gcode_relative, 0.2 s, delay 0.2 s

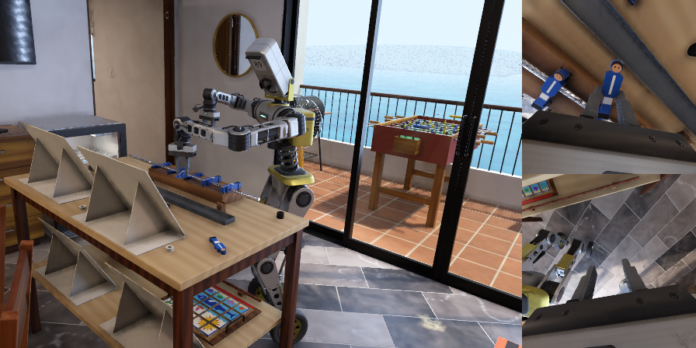R 299 -330 188, 0 0 -100, 51 -86 0, 46. L 511 96 106, 0 0 -100, 87 -50 0, 27. Base. Camera 782 1778 610, -34 -90 -29, -94 34 5

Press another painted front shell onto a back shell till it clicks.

T2 G91 G1 X-7.9 Y-47.8 Z-0.3 A0.0 B-0.3 C-9.8 S0.5
